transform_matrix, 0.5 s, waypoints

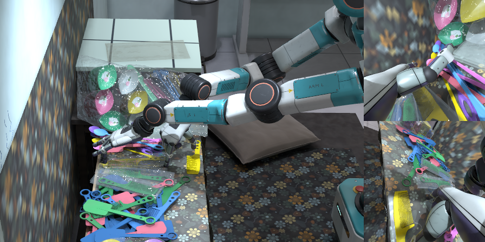R 678 -11 19, -13 -11 -98, 76 63 -17, 65, tips 15 -10 122, 15 103 119, 6 36 87, -8 32 79, -18 32 71. L 853 -3 10, 5 3 -100, -98 21 -5, 65, tips 114 -42 49, 27 -140 92, 4 -105 123, -13 -96 119, -38 -121 81. Camera 739 1509 1110, -4 -84 -54, -100 3 3
right matrix: -0.641 0.756 -0.133 0.678 0.767 0.631 -0.114 -0.011 -0.003 -0.175 -0.985 0.019; gripper: 0.065; thumb: 0.015 -0.010 0.122; index: 0.015 0.103 0.119; middle: 0.006 0.036 0.087; ring: -0.008 0.032 0.079; little: -0.018 0.032 0.071
left matrix: -0.208 -0.977 0.053 0.853 -0.977 0.210 0.029 -0.003 -0.039 -0.046 -0.998 0.010; gripper: 0.065; thumb: 0.114 -0.042 0.049; index: 0.027 -0.140 0.092; middle: 0.004 -0.105 0.123; ring: -0.013 -0.096 0.119; little: -0.038 -0.121 0.081

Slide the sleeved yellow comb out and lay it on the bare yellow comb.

right matrix: -0.641 0.756 -0.132 0.681 0.768 0.631 -0.114 0.004 -0.003 -0.174 -0.985 0.019; index: 0.016 0.103 0.119; ring: -0.009 0.032 0.079; little: -0.018 0.033 0.071
left matrix: -0.207 -0.977 0.051 0.853 -0.978 0.209 0.029 -0.003 -0.039 -0.044 -0.998 0.009; middle: 0.005 -0.104 0.122
